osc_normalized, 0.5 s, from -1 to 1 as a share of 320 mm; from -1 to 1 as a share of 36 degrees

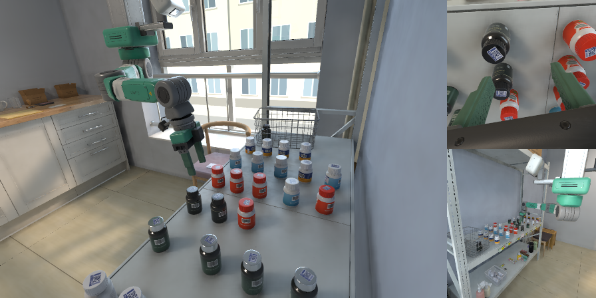R 565 -377 143, 19 4 -98, -17 98 1, 70. Base. Camera 925 -872 457, -43 81 -40, 89 45 -6

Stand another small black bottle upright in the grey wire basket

[-0.005, -0.099, -0.053, 0.009, -0.011, -0.009, -0.27, 0.000, 0.000, 0.000]
